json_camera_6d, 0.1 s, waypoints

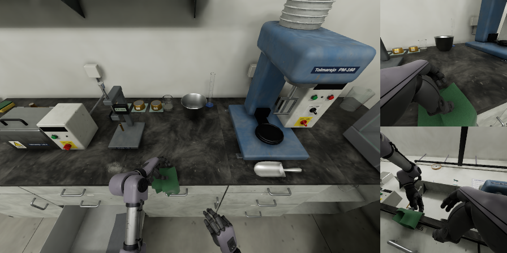R 70 381 613, -57 -42 71, 0 -86 -51, 55, tips 15 12 124, 24 81 125, 5 82 125, -11 40 66, -27 38 59. L -112 211 702, 56 49 66, 0 80 -60, 47, tips 15 -16 124, 23 -78 126, 5 -78 125, -11 -40 66, -27 -38 59. Base. Head 0 46. Camera 1505, 0 -70 -72
{"right": {"position": [0.070, 0.381, 0.613], "rotation": [-0.824, 0.291, -0.487, -0.004, -0.861, -0.508], "gripper": 0.055, "thumb": [0.015, 0.012, 0.124], "index": [0.024, 0.081, 0.125], "middle": [0.005, 0.082, 0.125], "ring": [-0.011, 0.040, 0.066], "little": [-0.027, 0.038, 0.059]}, "left": {"position": [-0.112, 0.211, 0.702], "rotation": [0.826, -0.342, -0.449, 0.004, 0.799, -0.601], "gripper": 0.047, "thumb": [0.015, -0.016, 0.124], "index": [0.023, -0.078, 0.126], "middle": [0.005, -0.078, 0.125], "ring": [-0.011, -0.040, 0.066], "little": [-0.027, -0.038, 0.059]}, "base": [0.000, 0.000, 0.000], "head": [0.001, 0.799]}

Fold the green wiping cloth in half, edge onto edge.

{"right": {"position": [0.070, 0.381, 0.613], "rotation": [-0.824, 0.291, -0.487, -0.004, -0.861, -0.508], "gripper": 0.055, "thumb": [0.015, 0.012, 0.124], "index": [0.024, 0.081, 0.125], "middle": [0.005, 0.082, 0.125], "ring": [-0.012, 0.040, 0.066], "little": [-0.027, 0.038, 0.059]}, "left": {"position": [-0.111, 0.226, 0.704], "rotation": [0.823, -0.343, -0.452, 0.008, 0.803, -0.596], "gripper": 0.042, "thumb": [0.015, -0.021, 0.124], "index": [0.023, -0.075, 0.125], "middle": [0.005, -0.076, 0.125], "ring": [-0.012, -0.040, 0.066], "little": [-0.027, -0.037, 0.059]}, "base": [0.000, 0.000, 0.000], "head": [0.002, 0.800]}
